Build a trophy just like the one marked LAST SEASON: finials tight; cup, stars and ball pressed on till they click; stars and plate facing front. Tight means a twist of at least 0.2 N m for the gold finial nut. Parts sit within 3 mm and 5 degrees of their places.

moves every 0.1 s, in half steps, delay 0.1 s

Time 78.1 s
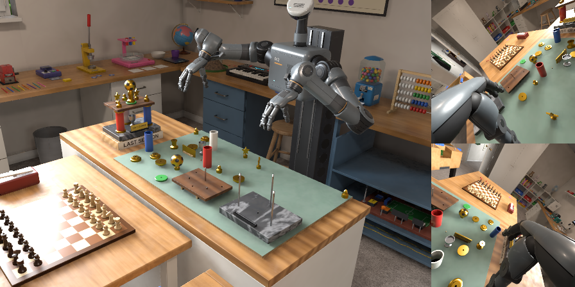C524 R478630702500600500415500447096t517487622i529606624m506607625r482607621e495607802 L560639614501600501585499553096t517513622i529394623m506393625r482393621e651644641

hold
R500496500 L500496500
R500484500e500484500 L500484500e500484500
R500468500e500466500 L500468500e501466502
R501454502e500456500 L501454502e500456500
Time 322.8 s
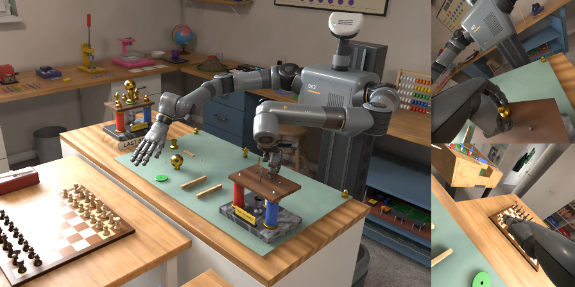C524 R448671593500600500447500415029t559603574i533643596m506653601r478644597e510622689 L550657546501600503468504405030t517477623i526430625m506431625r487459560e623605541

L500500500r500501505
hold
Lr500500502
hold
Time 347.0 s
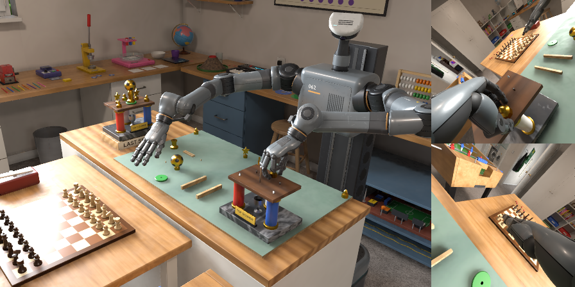C524 R448670593500600500447500415029t559603574i533643596m506653601r478644597e510622689 L550658546498600500587502550033t518479624i526430624m506430625r487460566e661605533

L497500499498400501500e408506506
L499500498499400498500e402496512
L500500500499410498500
L498500501497446499500t502496500
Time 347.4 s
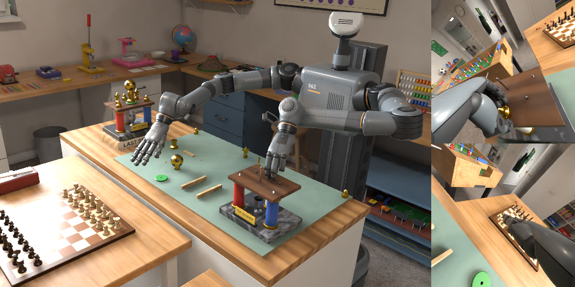C524 R448670593500600500447500415029t559603574i533643596m506653601r478644597e510621689 L551658546499600499521501598034t515480624i526430624m506430625r487460566e638607535

L497498499497480499500
Lt505494499
Lt505495499i500502500m500504499
Lt504495499i500504500m500506499
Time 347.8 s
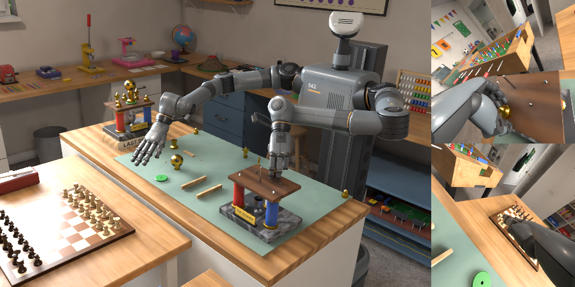C524 R448670593500600500447500415029t559603574i533643596m506653601r478644597e510621689 L551658546500600498505502600035t513481624i526430624m506430625r487460566e636608536

Lt503496500m500505500
Lt503497500i500504500m500504500
Li500504500m500504500
Li500504500m500505500
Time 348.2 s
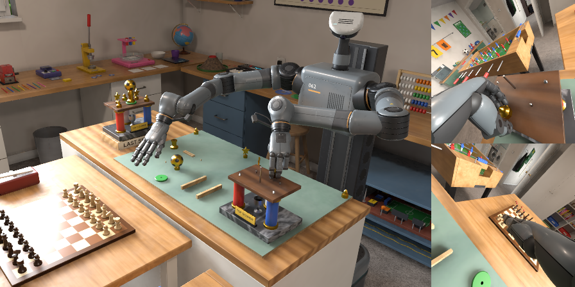C524 R448670593500600500447500415029t559603574i533643596m506653601r478644597e510621689 L551658546500600498505502600029t513482624i525435624m506437624r487460566e636608536

Li500502500m500504500
Lt504495500i500501500m500499500
Lt504484498i500505499m500504498r500500499
Lt506471493i499511496m500510495r500500497
Lt507458485i499518493m500516492
Lt508457483i498519492m500517491r500500497
Lt511458483i498521492m500518491r500500497
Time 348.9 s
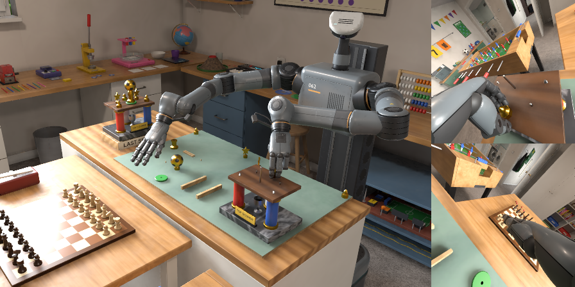C524 R448670593500600500447500415029t559603574i533643596m506653601r478644597e510621689 L551658546500600498505502600022t510478623i525438624m506441624r487460564e636608536

Lt513461484r500500497
L491498501498510501500t513463485i498520493m500513493r500500497
R495504503 L488498503501548502500t512467486i498522492m500511495r500500497e539488491
L486498504501584502500i498523491e575480486
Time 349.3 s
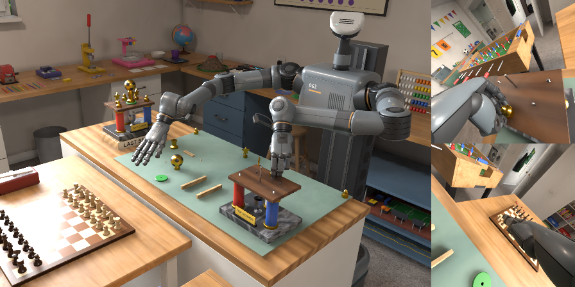C524 R448670593500600500447500415029t559603574i533643596m506653601r478644597e510621689 L552658545500600497507503600005t508466621i525439624m506450620r487460560e637608536

R497502502 L487500506501600502500e589484489
L488500508500604500500t514469486r500499499e589490494
L489500512500604500500t514470486i498524491m500510495r500499499e578488499
L493500514500602500500e560484503
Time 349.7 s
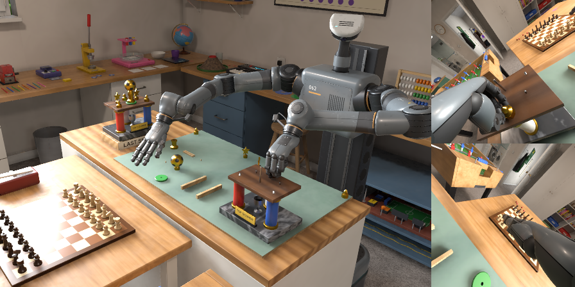C524 R448670593500600500447500415029t559603574i533643596m506653601r478644597e510622689 L551658544499600498569502573000t507462620i525440625m506453620r487459558e655604533

L496500515503596501500t514469485i498525490m500512494r500499499e544482505
L498502516503590501500t514467485i498526489m500513493e522480504
R503498501 L502502513502586499500e504484502
R503498501 L503502512502582499500e483494499
